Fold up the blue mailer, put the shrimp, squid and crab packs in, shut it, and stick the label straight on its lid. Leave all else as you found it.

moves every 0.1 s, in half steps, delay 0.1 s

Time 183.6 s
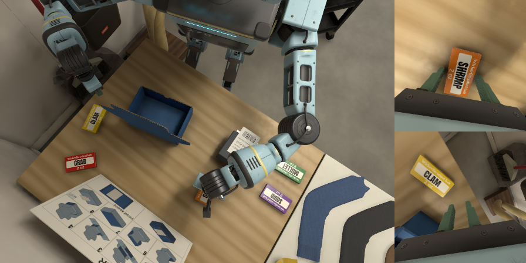C573 R416723357500600502441498581026e386687425 L521739266500600500410501543073e586682308

hold
L500500500500500500495
hold
L500500500500500500495
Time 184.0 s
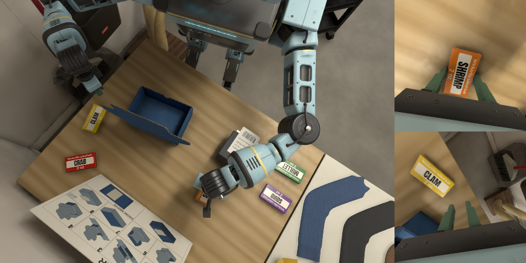C573 R416723357500600502441498581026e386687425 L521739266500600500410501543063e586682308

hold
L500500500500500500495
hold
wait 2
L501470504500500500495
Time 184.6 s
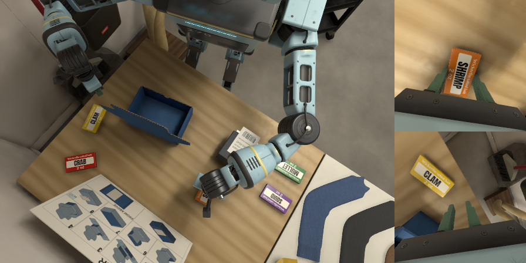C573 R416723357500600502441498581026e386687425 L521739266500600500410501543057e586682308

L504440507
L510426512
L515430520
L520434529e533468498
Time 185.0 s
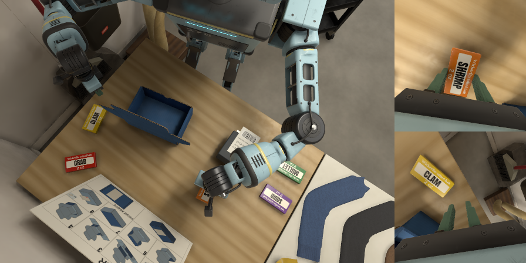C573 R416723357500600502441498581026e386687425 L522728267500600499410501543057e589678307

L523438539
L526448548
L525456559502498499500
L520464569
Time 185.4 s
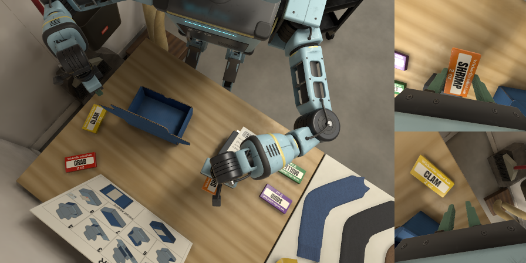C573 R416723357500600502441498581026e386687425 L528714277500600499410501543057e599672307

L514472577
L507482582e527482504
L498486585e517470501
L481490586
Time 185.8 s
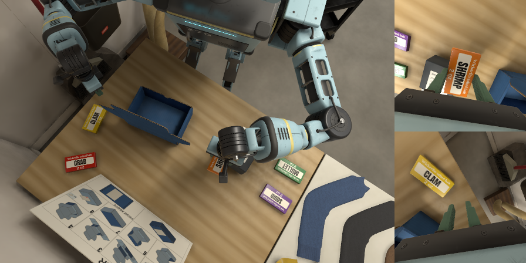C573 R416723357500600502441498581026e386687425 L530709292500600499409501542057e604670308

L466496586503498501500
L453498582
L442500575
L433500565e426494492
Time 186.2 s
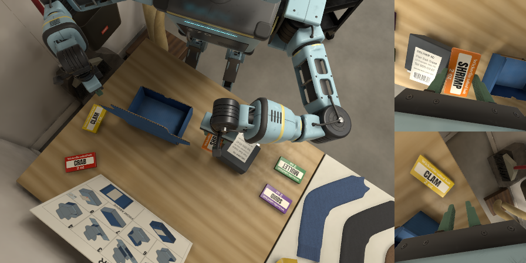C573 R416723357500600502441498581026e386687425 L524707310500600500409500542057e600668307

L426500559500500500500e420476494
L421502550e418468499
L422504539
L424506531
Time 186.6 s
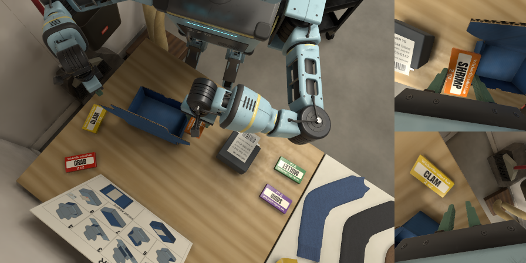C573 R416723357500600502441498581026e386687425 L506708324500600500409500542057e578664306

L428510525500498500500
L436510518
L444514514
L455518510e459502511
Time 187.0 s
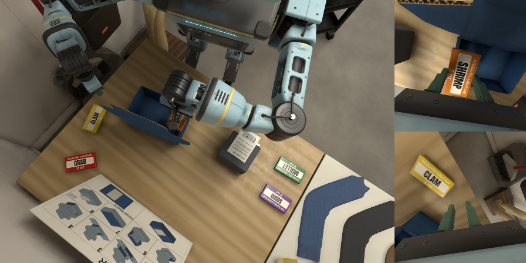C573 R416723357500600502441498581026e386687425 L493709328501600500409501541057e566665308

L464522507
L474526504
L482530502
L488532502501498502500
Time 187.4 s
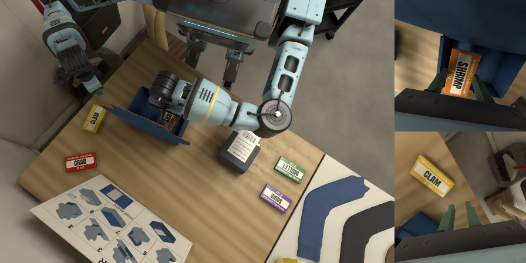C573 R416723357500600502441498581026e386687425 L484715330501600500409501541057e558667311

L494534500
L497544499
L500552500
L500556500
